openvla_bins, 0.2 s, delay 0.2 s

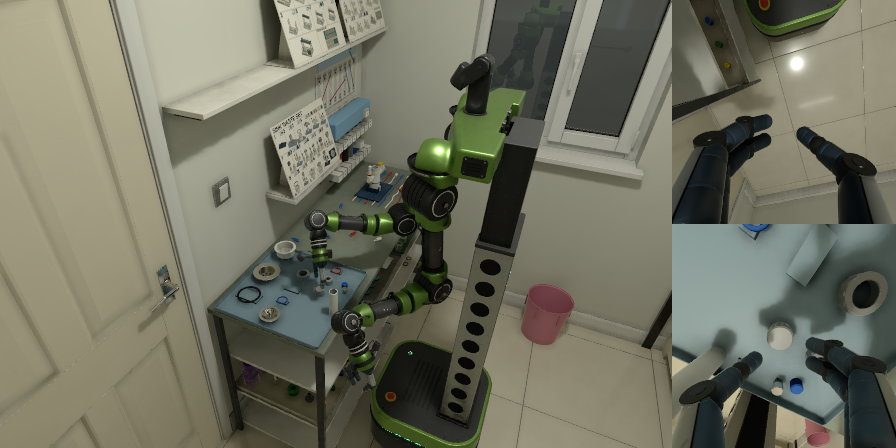R -58 212 1701, 1 83 56, -22 -55 81, 47, tips 0 -32 145, 12 32 147, -12 31 147. L 79 511 1421, 0 83 56, 68 41 -61, 26, tips 0 22 146, 12 -21 146, -12 -21 146. Base. Camera 1980, 0 -83 -56

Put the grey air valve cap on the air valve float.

128 128 128 128 128 128 94 128 128 128 128 128 128 128 128 128 128 128 128 128 128 128 53 128 128 128 128 128 128 128 128 128 128 128 128
